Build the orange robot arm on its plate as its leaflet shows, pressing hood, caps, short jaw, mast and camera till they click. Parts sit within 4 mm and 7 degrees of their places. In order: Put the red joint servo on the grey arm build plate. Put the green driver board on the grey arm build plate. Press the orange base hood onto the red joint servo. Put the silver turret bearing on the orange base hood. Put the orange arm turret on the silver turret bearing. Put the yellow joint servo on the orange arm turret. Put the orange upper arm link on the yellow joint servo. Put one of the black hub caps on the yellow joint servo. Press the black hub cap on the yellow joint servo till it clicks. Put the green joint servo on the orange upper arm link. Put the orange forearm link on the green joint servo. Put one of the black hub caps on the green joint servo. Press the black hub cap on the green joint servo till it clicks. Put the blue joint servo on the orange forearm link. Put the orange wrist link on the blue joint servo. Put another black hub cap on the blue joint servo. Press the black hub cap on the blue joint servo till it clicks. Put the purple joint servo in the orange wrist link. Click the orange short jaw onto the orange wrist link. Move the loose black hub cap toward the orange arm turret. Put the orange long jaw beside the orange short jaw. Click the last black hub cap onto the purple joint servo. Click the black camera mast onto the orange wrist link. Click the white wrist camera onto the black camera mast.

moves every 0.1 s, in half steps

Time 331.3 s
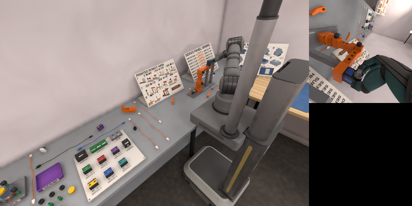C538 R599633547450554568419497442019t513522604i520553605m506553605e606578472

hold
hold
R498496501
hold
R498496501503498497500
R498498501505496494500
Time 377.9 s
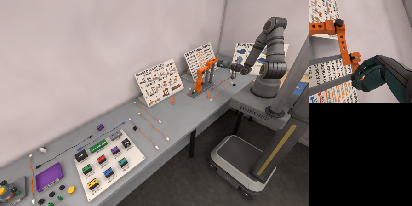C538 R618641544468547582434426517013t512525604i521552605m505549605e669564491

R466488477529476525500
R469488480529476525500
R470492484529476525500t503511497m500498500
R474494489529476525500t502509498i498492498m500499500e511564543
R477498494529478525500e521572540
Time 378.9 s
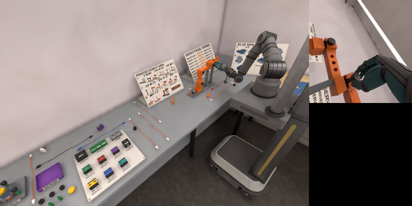C538 R608637539438503578461412472014t513524605i520553606m505549605e674586506

R497500505
R494498508e510504499
R492498509
hold
R498500501
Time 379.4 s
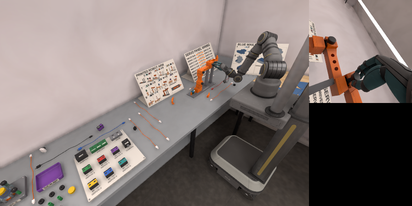C538 R607637540438503578461412472014t513524605i520553606m505549605e675587506

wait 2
R501500502500498500500
Re514502498
R501500504499498498500t500509497
Re520506496
R499500503
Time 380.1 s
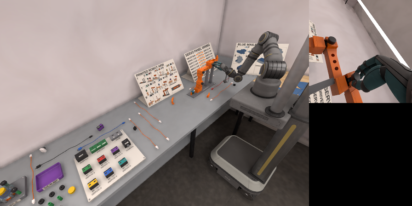C538 R607637540437504577460413472014t512524604i520553606m505549605e677587506

R499500503
hold
R499500503
R496498501
hold
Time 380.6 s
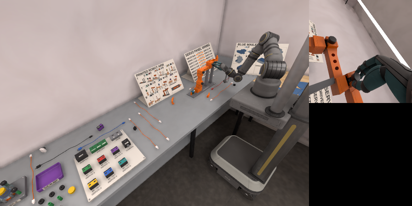C538 R607637540437504577460413472014t512524604i520552606m505549605e678588506

R498500501
hold
R501502502
R499500503
hold
R499498503
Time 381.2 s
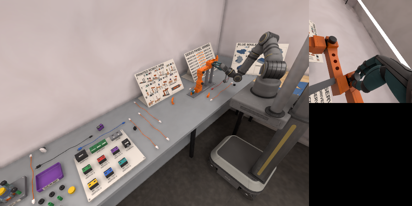C538 R607638541437504577460413472014t512524604i520552606m505549605e678588506

R499498504t503509498
R497500505
hold
hold
hold
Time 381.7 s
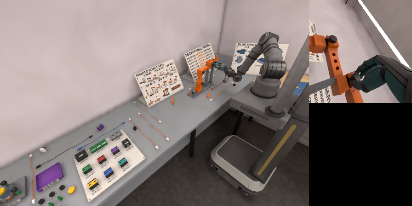C538 R606637541437504577460413472014t513524604i520553606m505549605e678588506

hold
R500498500
R500496500
hold
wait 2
R499500503
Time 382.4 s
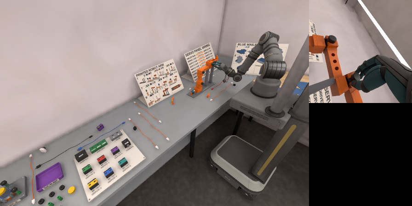C538 R606637541437504577460413472014t513524604i520553606m505549605e678587506

hold
R497500503t500509498
hold
R497500503
R497500503
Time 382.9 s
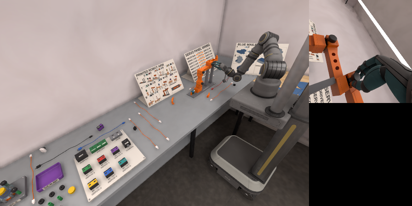C538 R606637542437504577460413472014t512524604i520552606m505549605e678588506

R495500506
hold
hold
hold
Rt502507498i499494498m500499500
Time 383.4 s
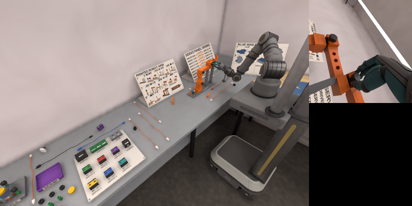C538 R605637542437504577460413472014t512524604i520552606m505549605e677588506

Rt501502500i500498500m500499500
Rt500499500i500501500m500501500
Rt500499500i500501500
Rt500498500i500502500m500502500
Rt500498500i500503500m500503500
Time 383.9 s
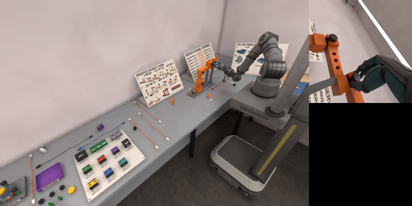C538 R605637542437504577460413472017t512522605i520554606m505550605e677588506

Rt500495500i500507500m500508500
Rt500493500i500508499m500511500
Rt501495500
hold
Ri500501500
hold
R501500497
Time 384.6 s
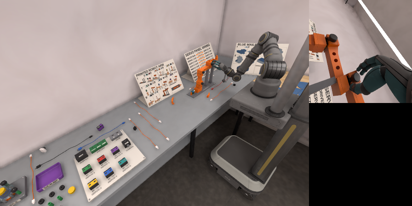C538 R605637542437504577460413472034t512516605i520563605m505562605e677588506

R507500489
R517500480
R521500475e529502491
R523500474e538506488
R516500483e532508490
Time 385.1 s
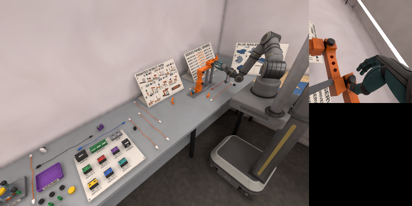C538 R609637538437504578460413472034t513516605i520563605m505562605e681588505

hold
hold
hold
R499494503486506496500t500498500i500503500m500503500
R495490506473514494500t500492500i500508500m500509500
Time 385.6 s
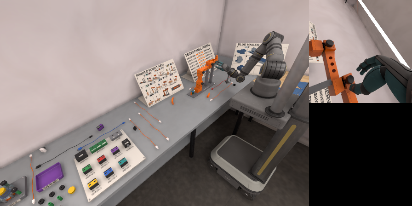C538 R610637537438508578459412477036t512515605i520564605m505564605e683588504

R492484509462520491500t500487500i500513500m500514500
R490484514459520490500t500483500i500517500m500517500
R491482518459518490500t500485500i500514500m500515500
R491480519459518490500i500509500
R492478521459518490500
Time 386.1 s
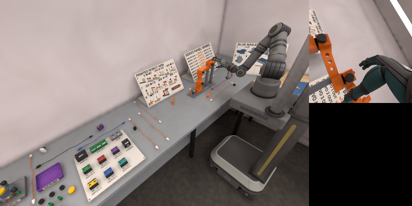C538 R608634541452538579451414512077t512495605i520584605m505584605e682574496

R492480521459518488500
R493480523459516490500
R495480525459516490500
R495480525457514490500
R497482524457514488500e456442417
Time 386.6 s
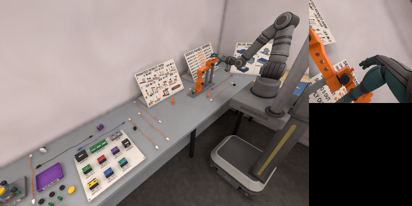C538 R607631546465566567448427544078t512494605i520585606m505585605e675557480

R499484523457514488500e452452421
R501486523457512490500e452462425
R500486521457510488500e450472432
R500486521457510488500
R502488518456508486500
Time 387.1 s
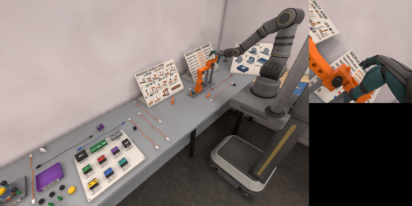C538 R608629550477587543448451570078t512494605i520585606m505585605e664549464

R500492515456506486500
R497492511458504486500
R494494506457502484500
R480496498459498481500
R472500492461494481500
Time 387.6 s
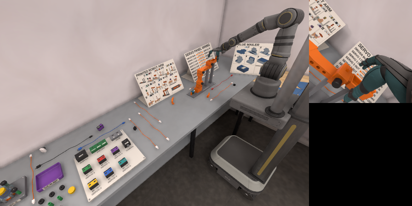C538 R607628551488598516446480581078t512494605i520585606m505585605e665549465

R463502488465490482500
R463506488471490482500
R475506493483494486500
hold
R498500501
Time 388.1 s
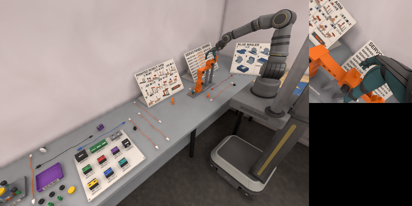C538 R601629548499600496440502580078t512494605i520585606m505585605e663551472

hold
hold
R501522502500498500500
R501540502
R501548502
R499538503500498500500
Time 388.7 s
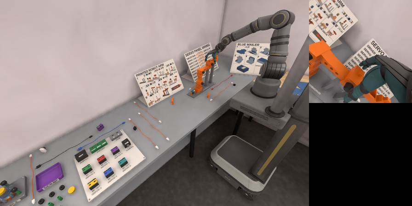C538 R601635548499600496440502580078t512494605i520585606m505585605e663552475

R500522500
hold
hold
hold
Rt500502500i500498500m500497500
Rt500504500i500496500m500495500
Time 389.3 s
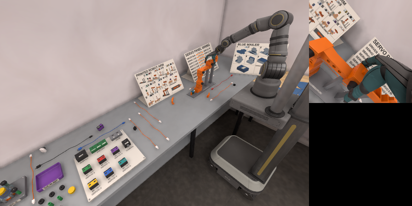C538 R601637548499600496439502579077t512495605i520584606m505585605e663553476

Rt500504500i500496500
Rt500503500i500496500m500495500
Rt500503500i500496500m500495500
Rt500503500i500496500m500495500
Rt500503500i500496500m500495500
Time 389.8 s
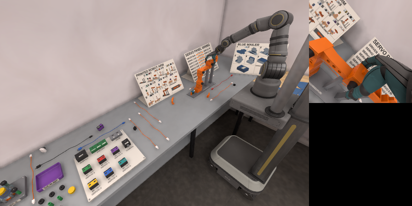C538 R601637548499600496439502579063t513501605i520577606m505576605e663553476

Rt500503500i500496500m500495500
Rt500503500i500496500m500495500
Rt500503500i500496500m500501500
R501500502t500498500i500496500
Rt500501500i500501500m500498500
Rt500506500i500498500m500495499
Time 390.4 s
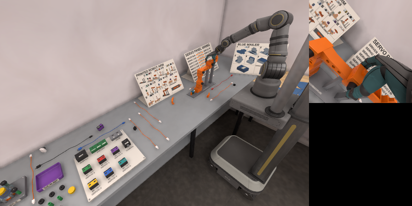C538 R601637548499600496439502579059t513502605i520573606m505574605e663553476

Rt501514500i499495500m500492499
Rt501517500i499492500m500492499
Rm500492499
Rt500516499i500492500m500491499
hold
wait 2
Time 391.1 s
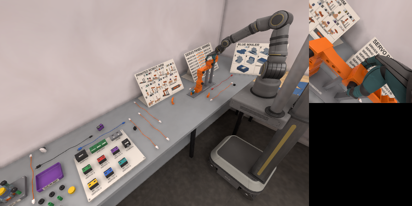C538 R601637548499600496439502579054t513505605i520572606m505572605e663553476

hold
Ri499492499
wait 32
Rt500513499i500494500m500493499
Rt500505500i500498500m500497500
Rt500499500i500501500m500501500
Rt500499500i500501500
Rt500498500i500502500m500502500
Rt500498500i500502500m500502500
Rt500495500i500506500m500506500
Rt500491500i500511500m500511500
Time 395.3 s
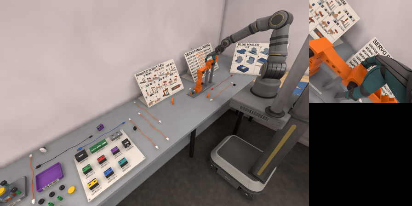C538 R601638548499600496439502579062t513501605i520575605m505575605e663553476

Rt500493500
Rt500497500
R500498500
R499486503
R499470503
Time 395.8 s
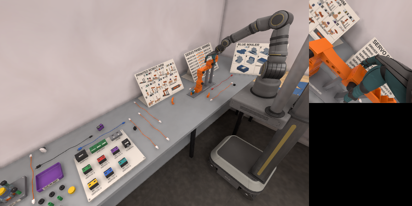C538 R601637548499600496439502579078t512494605i520585605m505585605e663553476

R500458500
R501456497
R501468497
hold
hold
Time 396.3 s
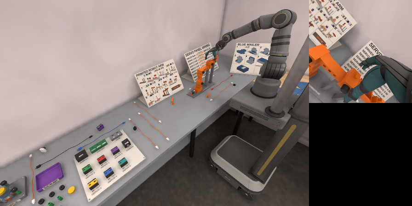C538 R601629548499600496439502579078t512494605i520585605m505585605e664551472

hold
R472500484491504505500t500501500i500497500m500498500
R443500463481508508500t500507500i500492500m500492500
R418508450480506510500t500511500i500488500m500488500
R411516448484500509500t500510500i500489500m500488500
R406520447490494509500t500508499i500495500m500495500
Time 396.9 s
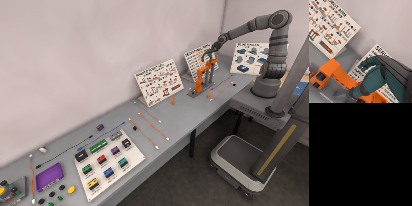C538 R588631540494599486441507581057t513504605i520573605m505574605e660552474

R404520448494490508500t500502500i500497500m500496500
R404520448496488508500t500503500
R406522447498486507500t500503500i500497500m500497500
R409526444499484504500t500501500i500499500m500499500
R410530440501484504500t500502500i500498500m500498500e451518517
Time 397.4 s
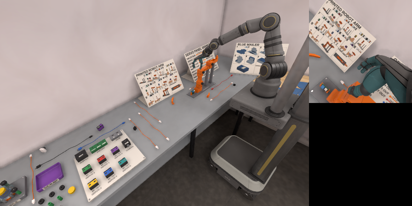C538 R566636528490598482433507574048t513509605i520569605m505569605e651555479

R413536437503484503500t500499500i500501500m500501500e446518515
R420540439503484503500
R447530456503488503500t500499500i500501500m500501500
hold
hold
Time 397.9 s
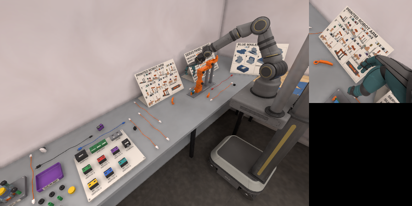C538 R551643517490598483426504567049t513509605i520570605m505570605e641558481

R501498502
hold
hold
hold
B500504500
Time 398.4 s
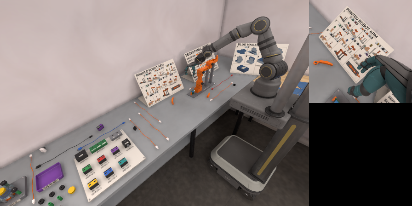C538 R551643517490598483426504567049t513509605i520570605m505570605e641558481

B500511500
B500520500
B500528500
B500536499
B500544499
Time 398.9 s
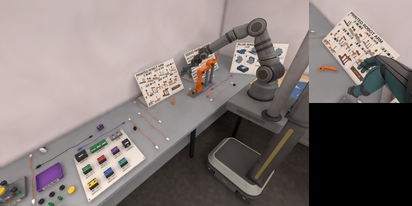C538 R541643509490598483426504567049t513509605i520570605m505570605e632558474

B500551499
B500557500
B501562500
R500500500 B501566499
B500570499
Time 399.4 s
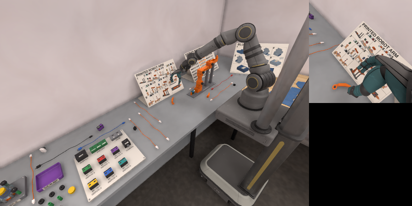C538 R517643490490598483426504567049t513509605i520570605m505570605e609558456

B500573499
B500575499
B501575499
B500575499
B500574499
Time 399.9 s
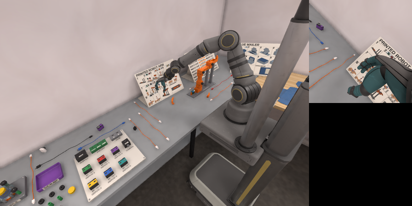C538 R490643469490598483426504568049t513509605i520570605m505570605e579558433

B500572500
B501568500
B501563499
B500558499
B500553499
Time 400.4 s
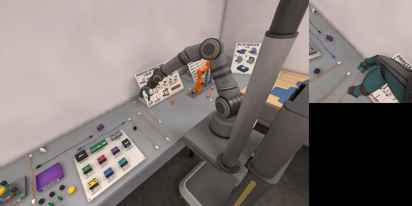C538 R461643447490598483427504568049t513509605i520570605m505570605e552558412

B500547500
B500539500
B500531500
B500523499
B500515500
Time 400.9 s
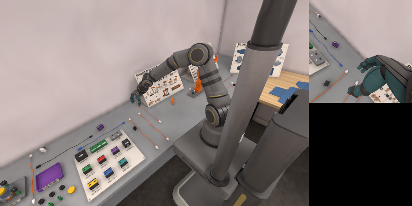C538 R448643437490598483427504568049t513509605i520570605m505570605e537558400

B501506500
B508501500
B521499500
B537500500
B550500500
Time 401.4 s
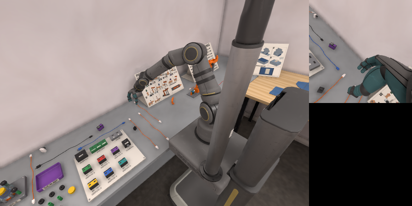C538 R443642442490598484427504568049t513509605i520570605m505570605e531558405

B558500499
B561499499
B559499500
B554500500
B544500500
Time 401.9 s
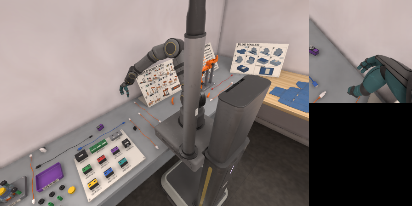C538 R423643468490598483427504568049t513509605i520570605m505570605e513558429

B530500500
B514500500
hold
hold
hold
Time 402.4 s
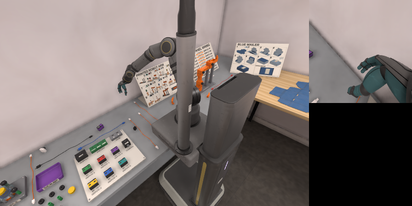C538 R419643472490598483427504568049t513509605i520570605m505570605e508558435

hold
hold
hold
R479528479496498499500
R455558455491496499500
R432576437487494498500
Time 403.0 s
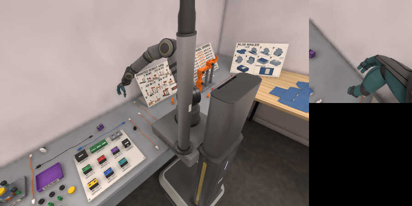C538 R416647468491598481426506567049t513509605i520570605m505570605e505560436

R421572434487492500500
R413558435490490501500
R405546435490490503500
R401538436492490507500
R399536437495490510500
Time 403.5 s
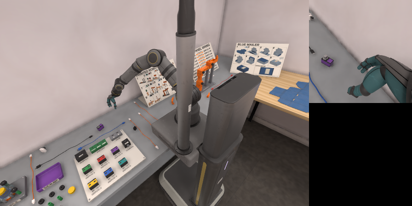C538 R396661453492596472421511561049t513509605i520570605m505570605e488572438

R399540439497490511500
R402544440497490511500
R414550447499492511500
R430550457500492513500
R451544469501494510500
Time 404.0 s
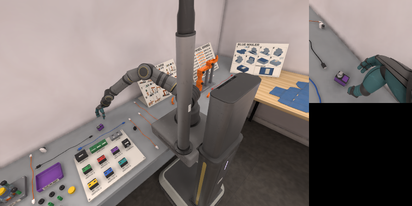C538 R375671440487594469416507555049t513509605i520570605m505570605e473589433

R469536482500496508500
R487520493502498506500
R495508497
hold
hold
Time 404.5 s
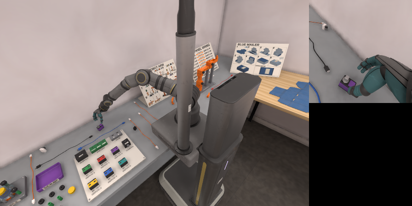C538 R370676438484594470415503553049t513509605i520570605m505570605e470594431

hold
hold
hold
R503496503
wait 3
R499524496
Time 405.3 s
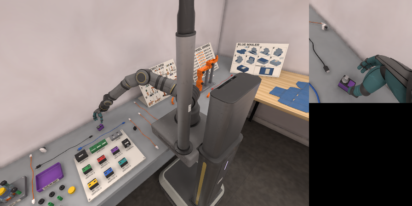C538 R370676438484594470415503553049t513509605i520570605m505570605e470594431

R495548491500498500500
R495558489
R496548493
R499534496
R499526498
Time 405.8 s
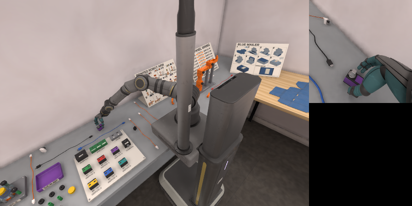C538 R369687436485594470415503552049t513509605i520570605m505570605e468601430

R499514498
hold
hold
hold
Rt500504500i500495500m500495500
hold
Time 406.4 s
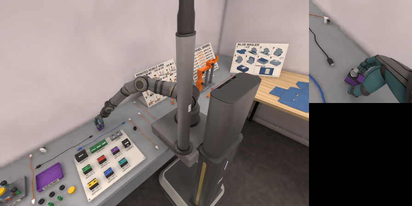C538 R369688436485594470415503552045t513510605i520568605m505568605e467603429

Rt500504500i500495500m500495500
Rt500504500i500495500m500495500
Rt500504500i500495500m500495500
Rt500504500i500495500m500495500
Rt500505500i500495500m500495500
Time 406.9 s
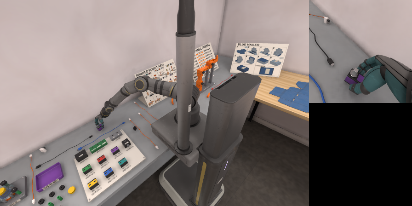C538 R369688436485594470415503552032t513516605i520560605m505560605e467603429

Rt500505500i500495500m500495500
Rt500505500i500495500m500495500
Rt500505500i500494500m500495500
Rt500506500i500494500m500495500
Rt500502499i500499499m500499499
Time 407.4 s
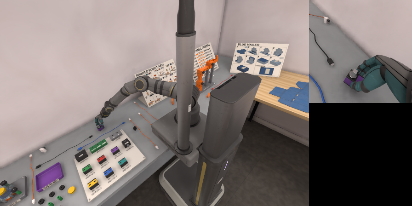C538 R369688436485594470415503552022t513520605i520554606m505555606e467603429

Rt500510497i499496498m500496498
Rt501518494i498493497m500493496
Rt502522493i498490497m500491496
Rt502520494
Rm500490496
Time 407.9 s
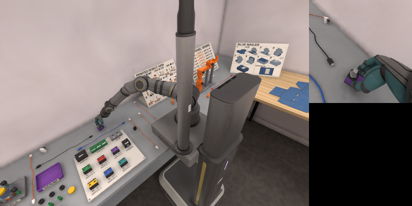C538 R369688436485594470415503552019t513522604i520554605m505554605e467603429

hold
Ri499490497
hold
hold
R503486501
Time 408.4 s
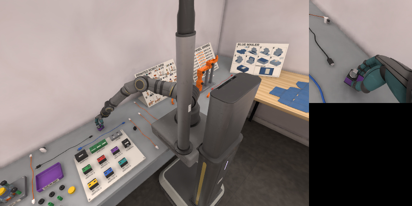C538 R369688436485594470415503552019t513522604i520554605m506554605e467603429

R501472502e509488514
R501452502e513474515
R501442504e512466511
R503454501
R503474501
